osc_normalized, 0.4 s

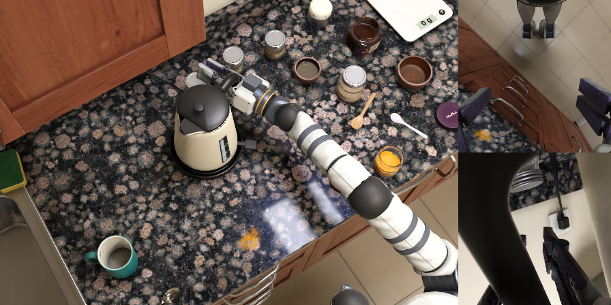R 698 -554 144, 93 -36 -1, 35 89 28, 26. L 296 -28 134, -7 0 -100, 0 100 0, 120. Camera 473 174 1434, 9 -38 -92, -97 -23 0

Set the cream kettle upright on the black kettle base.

[-0.008, -0.008, 0.011, -0.013, -0.010, -0.007, 0.23, 0.000, 0.000, 0.000, 0.000, 0.000, 0.000, -1.00]
